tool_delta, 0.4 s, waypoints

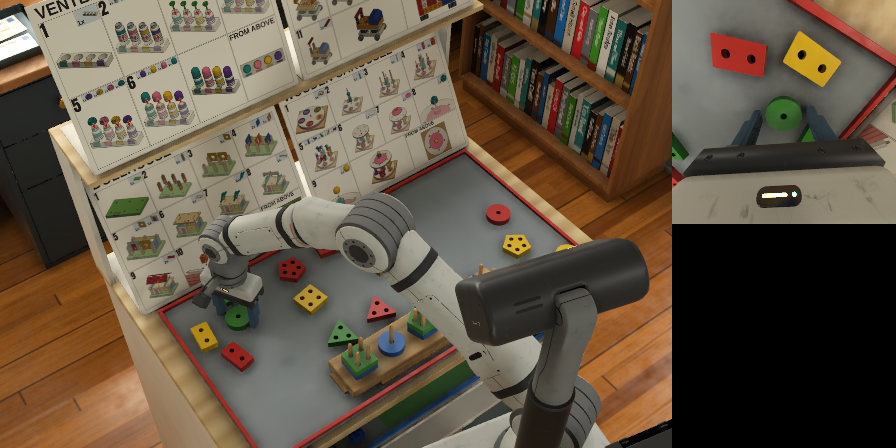R -241 1432 1074, 0 100 0, -90 0 43, 64. Base. Camera 2299, -2 74 68, 100 3 0

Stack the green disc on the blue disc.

R500499502500500500483 B500500500
